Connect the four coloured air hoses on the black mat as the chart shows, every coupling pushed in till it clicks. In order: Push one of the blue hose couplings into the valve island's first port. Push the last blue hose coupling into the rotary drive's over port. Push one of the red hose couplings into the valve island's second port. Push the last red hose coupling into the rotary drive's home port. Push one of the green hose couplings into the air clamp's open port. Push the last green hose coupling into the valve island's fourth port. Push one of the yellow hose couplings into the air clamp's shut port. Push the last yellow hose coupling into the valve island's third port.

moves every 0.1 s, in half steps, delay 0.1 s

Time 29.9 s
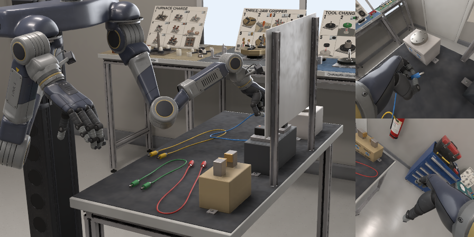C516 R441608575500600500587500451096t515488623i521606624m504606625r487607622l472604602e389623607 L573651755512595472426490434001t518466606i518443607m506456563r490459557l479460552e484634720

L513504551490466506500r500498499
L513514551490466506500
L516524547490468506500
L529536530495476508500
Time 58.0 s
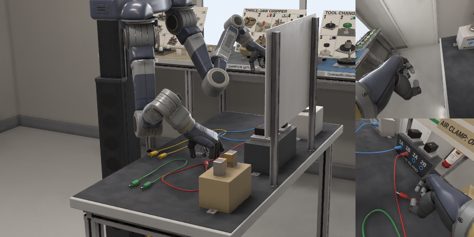C516 R517661679501597526600500496011t517529606i518565608m507543574r490540566l478539559e470645727 L583631851499597474400500502010t517471607i518435608m506457574r490460566l479461559e532632817

R499542524
R500536511500498500500
R500526504
R499512503
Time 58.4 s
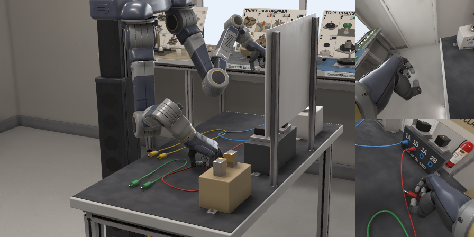C516 R518670683501597526600500498011t517529606i518565608m507543574r490540566l478539559e469647734 L583631851499597474400500502010t517471607i518435608m506457574r490460566l479461559e532632817

R499504503
hold
Rt500500501
Rt500504501i500496500
Ri500495500
hold
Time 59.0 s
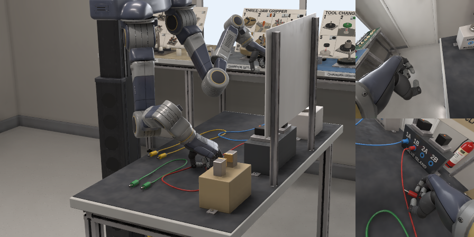C516 R518670683501597525600500498010t518529606i518565608m507543574r490540566l478539559e469648735 L583632851499597474400500502010t517471607i518435608m506457574r490460566l479461559e532632817

Rt500503500i501495500
Ri501495500
hold
Rt500501499i500498499
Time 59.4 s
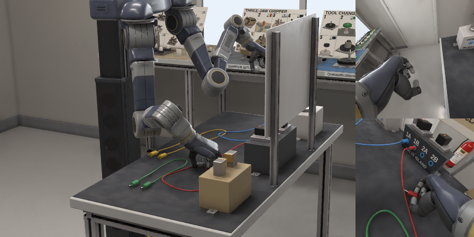C516 R518670683501597525600500498003t518533606i519559608m507543574r490540566l478539559e469648735 L583632851499597474400500502010t517471607i518435608m506457574r490460566l479461559e532632817

Rt500508496i501493495m500500498r500500498l501500498
Rt501515492i502487491m500500497r500500497
R498498501t502515492i503486492m500500497l501500497
R498472501t502516493i502485492m500500497r500500497
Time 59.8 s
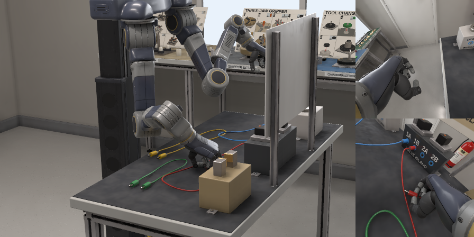C516 R518671683501597525600500498001t518534605i520558606m507543572r490540564l479539558e469648735 L583632851499597474400500502010t517471607i518435608m506457574r490460566l479461559e532632817

R500444506500502500500t502514494i499487493m500500497r500500497l501500498
R512434521500512500500t502509496i501491496m500500497l501500498
R524438540501524502500t502506497i501494497m500500497r500500497l500500498
R532452556503530501500t502507497i501492497m500500497l500500498
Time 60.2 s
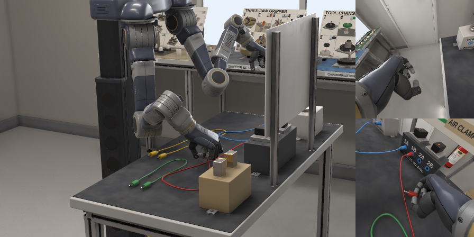C516 R519661685501597525600500494001t517535605i520557607m507543568r490540561l480539555e470647734 L583631851499597474400500502010t517471607i518435608m506457574r490460566l479461559e532632817

R535468564503534501500t501509495i501491495m500500497r500501497l500500498
R535476564503536501500t501511495i501489494m500500497l500501498
R534478562503536501500t502513493i502487492m500501498
R536480561503536501500t502514492i503486491m500501498r499501498l500501499
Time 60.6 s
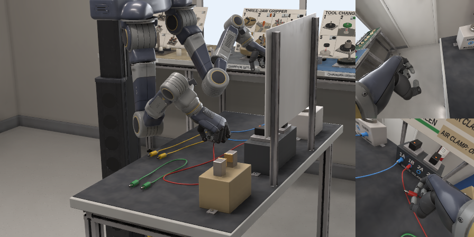C516 R527653697506596526595502469001t518535605i518558607m507543565r491540558l479539553e469650743 L583631851499597474400500502010t517471607i518435608m506457574r490460566l479461559e532632817

R539484562503536501500t502516491i503485490m500501499l500501499
R539486562503536501500i503485491m500501499r499501499
R538488560503536501500r500502499l500501499
R538490560503536501500
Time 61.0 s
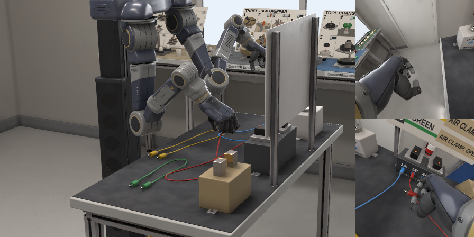C516 R536650710512596525583504444001t518535605i520557607m507545563r490541557l478541551e466651752 L583631851499597474400500502010t517471607i518435608m506457574r490460566l479461559e532632817

R539494562502536499500
R539494562502536499500
R538492565504538500500
R537496563504538500500
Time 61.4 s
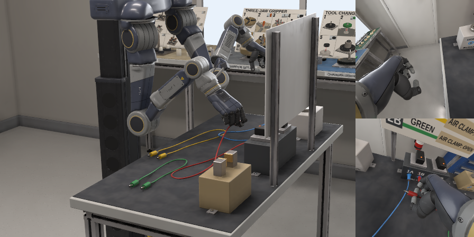C516 R545648724518596522565505424001t518535605i519557607m507545563r490543556l478542551e465651754 L583632851499597474400500502010t517471607i518435608m506457574r490460566l479461559e532632817

R539500562503536501500
R539500562502536499500e550494468
R537500563504536499500e561490468
R536500561504536500500e571484477
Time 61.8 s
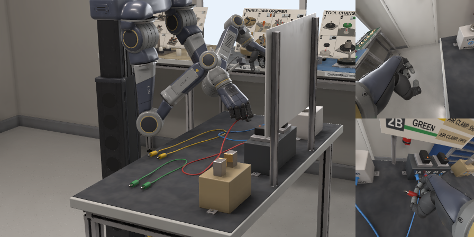C516 R554648737524595518542507409001t518535605i519557607m507545563r490543556l478542551e472650748 L583632851499597474400500502010t517471607i518435608m506457574r490460566l479461559e532632817

R536498559504536500500e575480488
R528498549502530499500e565482501
R523500538502524499500e542492531
R521502533504520499500e526498563
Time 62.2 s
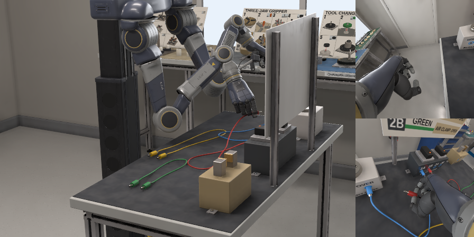C516 R562648749528595513517508402001t518535605i519557607m507545563r490543556l478542551e487647745 L583632851499597474400500502010t517471607i518435608m506457574r490460566l479461559e532632817

R523504538504522499500t503512494i502487493e521496578
R528506545501526497500t502508497i501491496m500500499r500501499e526490584
R532506554501528497500t502506498i501493497e528482585
R534508560502532499500e532472584
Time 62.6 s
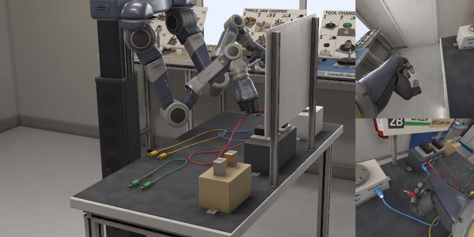C516 R568649757531595510499510401002t519535605i518557608m507545562r490543556l478542551e493645761 L583632851499597474400500502010t517471607i518435608m506457574r490460566l479461559e532632817

R537510563502534499500t501507497i502492495m500500501e537464580
R538514565502536499500e537460569
R537518563503536497500t501509495i502490494e541456557
R538518560503536497500t501511494i501489493
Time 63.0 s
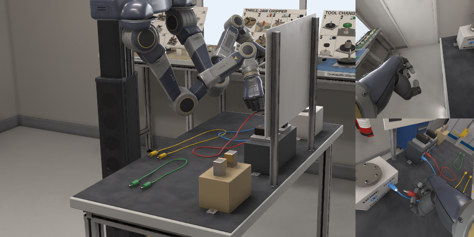C516 R576652771533594502474511404002t519534606i519557608m507545562r490544555l478542551e501638778 L583632851499597474400500502010t517471607i518435608m506457574r490460566l479461559e532632817

R539518556502534499500t501513494i501487492
R545524534504526505500t502514493i502486491
R551532510508516510500t502516492i503485490
R546528491507508508500i501484489
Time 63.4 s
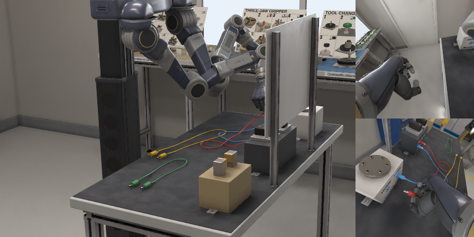C516 R586656782532595496451512414002t519535605i521557608m507545563r490544555l478542551e511626787 L583632851499597474400500502010t517471607i518435608m506457574r490460566l479461559e532632817

R535516480506502504500t502517491i502483489
R518506485
Rt502515493i502485491
Rt502511495i502489494m500500499
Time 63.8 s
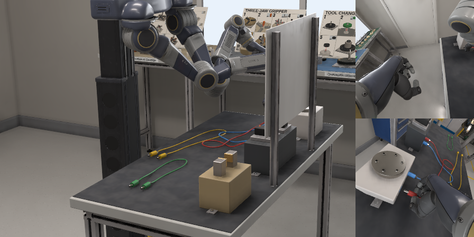C516 R594661780528596498447514416001t518535606i519557608m507545563r490544555l478542551e519618786 L583632851499597474400500502010t517471607i518435608m506457574r490460566l479461559e532632817

Rt502507497i501492496
hold
Ri497491494
R497500497i500491495
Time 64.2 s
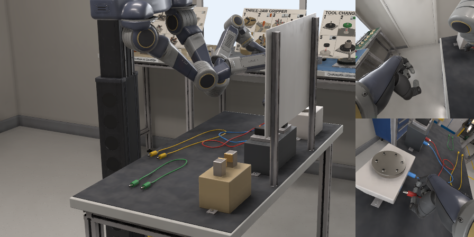C516 R594661780528596498448514416002t519534606i521557608m507545562r490544555l478542551e519618786 L583632851499597474400500502010t517471607i518435608m506457574r490460566l479461559e532632817

R497498497
R497498497
hold
hold
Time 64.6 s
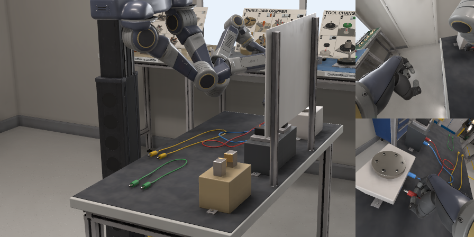C516 R594661780528596499448514416002t520534606i520557608m507545562r490544555l478542551e519618786 L583632851499597474400500502010t517471607i518435608m506457574r490460566l479461559e532632817

hold
R505498496
R510498494
R514498491
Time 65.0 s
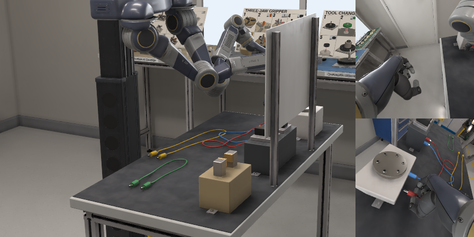C516 R595661779528596498448514416002t520534606i520557608m507545562r490544555l478542551e519618786 L583632851499597474400500502010t517471607i518435608m506457574r490460566l479461559e532632817

R511498489
hold
Rt501509496m500500501
R499498498t502511495i501489493
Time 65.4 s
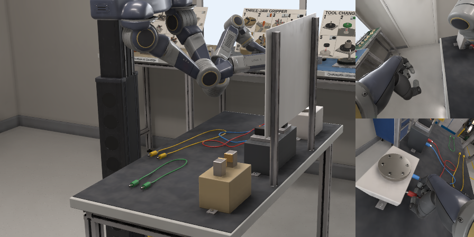C516 R597661778528596498448514416002t519534606i520557608m507545562r490544555l478542551e521616785 L583632851499597474400500502010t517471607i518435608m506457574r490460566l479461559e532632817

Rt502513494i502487492
Rt501515492i503485491
R502498495t501517491i503484490
R508498493t502518490
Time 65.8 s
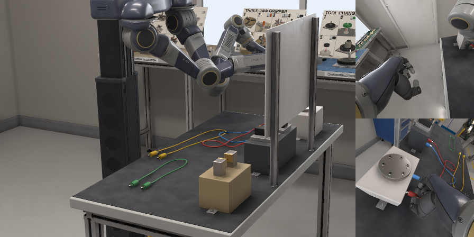C516 R597661778528596498448514416002t518534606i518557608m507545563r490544555l478542551e522616785 L583632851499597474400500502010t517471607i518435608m506457574r490460566l479461559e532632817

R514498491
R515498490i503483489
R517498489
R521498488
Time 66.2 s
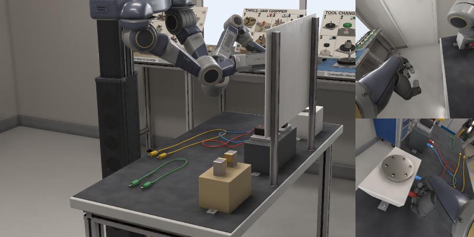C516 R598661777527596498448513416001t516535605i519557608m507545563r490544555l478542551e523613784 L583631851499597474400500502010t517471607i518435608m506457574r490460566l479461559e532632817

R520498486
R515498488
R513498489
hold
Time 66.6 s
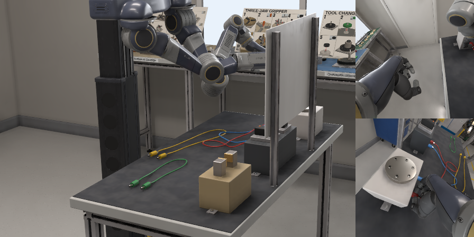C516 R600661776527596498447513416001t515536605i518557608m507545563r490544555l478542551e525611783 L583631851499597474400500502010t517471607i518435608m506457574r490460566l479461559e532632817

hold
R504498494
R497498499
R492498501
R491498504
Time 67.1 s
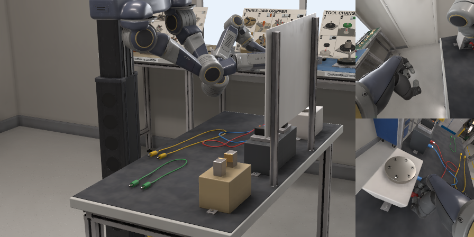C516 R600661776528596498447514416001t516535605i519557608m507545563r490544555l478542551e524612783 L583632851499597474400500502010t517471607i518435608m506457574r490460566l479461559e532632817

R491498504 L496498500
Rt502513493i503487492m500500499
Ri503486492
Rt502515492i503485491
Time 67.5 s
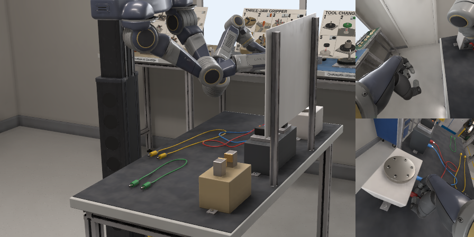C516 R599661777528596498448514416001t517535606i518557608m507545562r490544555l478542551e523614784 L583632851499597474400500502010t517471607i518435608m506457574r490460566l479461559e532632817

Rt502513494i503488493
R496500500t501504498i501495498
R497500499t500499500i500501500
Rt500498501i500502500
Rt500497500i500503499
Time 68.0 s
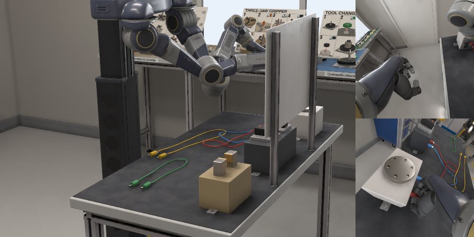C516 R599661777528596498448514416003t517534606i518558609m507545562r490544555l478542551e524613784 L583632851499597474400500502010t517471607i518435608m506457574r490460566l479461559e532632817

Rt500496500i500504500
R496494500t500494501i499507500m500499505r500498504l500499504
R489470504t500496500i499505500m500500507r500496505l500499503
R478448510497504499500t500499500m500501507r500499505l501498506
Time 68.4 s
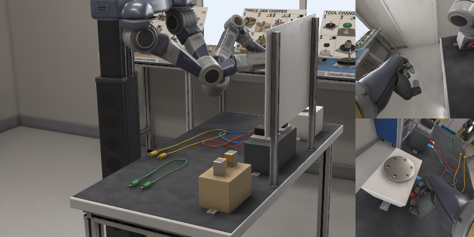C516 R599660777528596499448514416011t517528607i518564608m507544564r490542557l478541552e524613784 L583632851499597474400500502010t517471607i518435608m506457574r490460566l479461559e532632817

R460448519494516496500m500500506r500499503l500499503
R444462528491526493500t501501500i500499500m500499505e476510533
R444476517492528495500r500500502l500500502e465502554
R448482499494524496500m500499503r500500502e462494564
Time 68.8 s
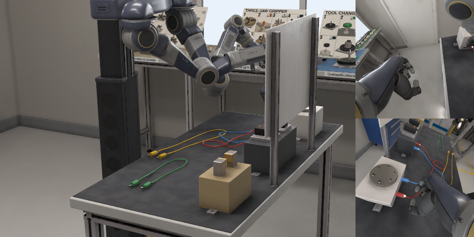C516 R590650781531595490438512423011t517528606i517565608m507544572r490541561l478540556e520615789 L583632851499597474400500502010t517471607i518435608m506457574r490460566l479461559e532632817

R449488485495522498500e462492557
R444494459496524501500r500500502l501500502e463498544
R436496433497526503500r500500502e466508528
R431498420497526503500e468514517
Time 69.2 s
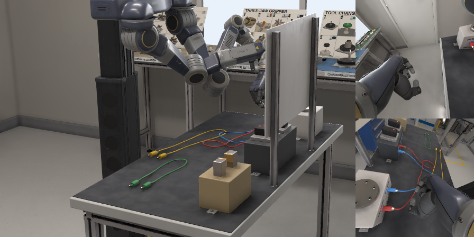C516 R579648775529594483425511435011t518529607i517565608m507543574r490541564l479539559e511615801 L583632851499597474400500502010t517471607i518435608m506457574r490460566l479461559e532632817

R432498417499524503500r500500502e475512512
R434500418499524503500e483502513
R436500417499524503500e491490516
R437498419499524503500e497478520
